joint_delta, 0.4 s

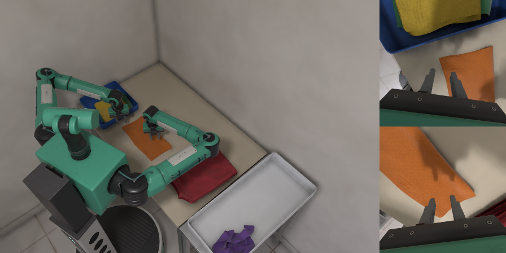R joints 84 21 -96 108 -98 84 49, 488 -11 80, -1 0 -100, 62 -78 0, 33. L joints 92 53 -107 121 -97 76 -66, 481 230 77, 0 0 -100, 71 -70 0, 34. Torso joints 636. Base. Camera -300 -748 1543, 52 33 -79, 53 -85 0

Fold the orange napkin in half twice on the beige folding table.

R493459515416505506627503 L499504499498500498394504 B500500500
